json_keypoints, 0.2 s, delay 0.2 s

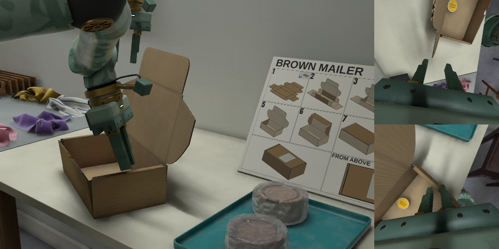R 499 -126 884, 20 -20 -96, -60 -80 4, 18. L 620 190 1038, -15 -5 -99, -99 0 15, 39. Base. Camera 220 -890 1196, 46 84 -28, 88 -47 0
{"right": {"points": [474.6, -102.0, 999.4, 510.3, -111.3, 883.7, 487.7, -141.4, 885.3]}, "left": {"points": [638.1, 195.5, 1156.8, 590.3, 190.1, 1043.0, 648.9, 189.9, 1033.8]}, "base": [0.0, 0.0, 0.000]}

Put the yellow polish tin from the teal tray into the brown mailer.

{"right": {"points": [473.9, -101.8, 999.2, 507.7, -114.6, 883.8, 489.9, -138.4, 885.0]}, "left": {"points": [638.1, 195.3, 1156.8, 590.2, 189.9, 1043.0, 648.9, 189.7, 1033.8]}, "base": [0.0, -0.1, 0.000]}
